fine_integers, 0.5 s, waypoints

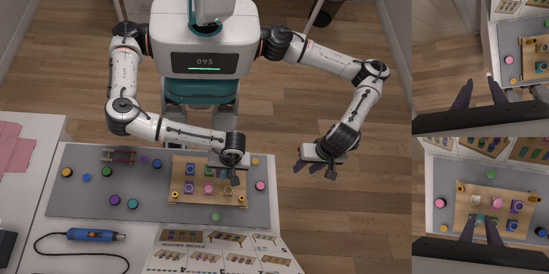R 417 75 82, 1 -1 -100, -7 -100 1, 27. L 415 350 131, 0 0 -100, -6 -100 0, 45. Base. Camera 706 -35 989, -43 5 -90, 2 100 5
41720,7488,8188,31340,-1109,90,2680,41515,35008,13094,31389,-973,-23,4478,0,0,0

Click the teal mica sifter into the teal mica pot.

39559,9923,6988,31366,-1026,-12,1799,41594,34958,13100,31369,-965,-37,4426,-17,-1,3
